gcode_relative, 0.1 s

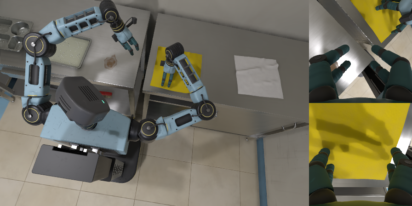R 444 -296 930, 0 0 -100, -100 -1 0, 112, tips 19 -66 131, 19 66 131, -19 66 131, -19 -65 131. L 476 -82 1072, 0 -38 -93, -67 -68 28, 41, tips 19 28 130, 19 -29 130, -19 -29 130, -19 29 130. Camera -83 -220 1822, 36 -3 -93, 16 -98 9

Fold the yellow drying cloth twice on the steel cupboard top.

T2 G91 G1 X0.0 Y0.0 Z0.0 A0.0 B0.0 C0.0 S46.1
